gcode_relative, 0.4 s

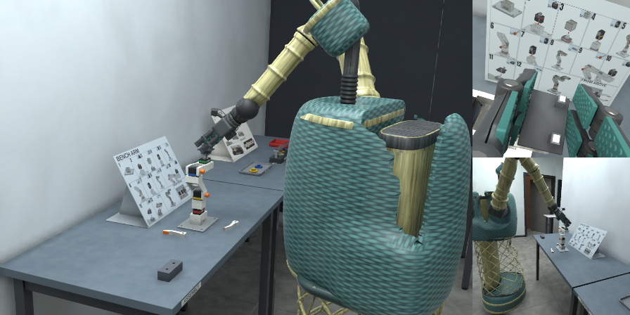R 730 -238 307, 71 19 -68, 25 -97 -1, 41. Base. Camera -513 1289 764, 56 -79 -25, -81 -59 3

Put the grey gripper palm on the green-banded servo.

G91 G1 X-0.3 Y-0.4 Z-10.5 A0.0 B0.0 C0.0 S31.3
